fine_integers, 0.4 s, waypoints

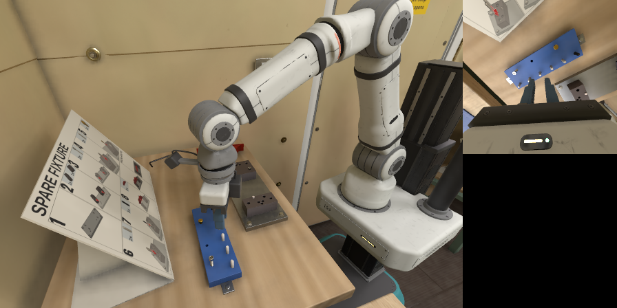R 595 -1 94, -1 0 -100, -57 -82 1, 20. Camera 722 318 473, -38 -76 -53, -89 46 -2
59479,-87,9439,29970,-9282,-117,1967

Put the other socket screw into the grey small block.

63501,3903,8943,31371,98,-106,1967
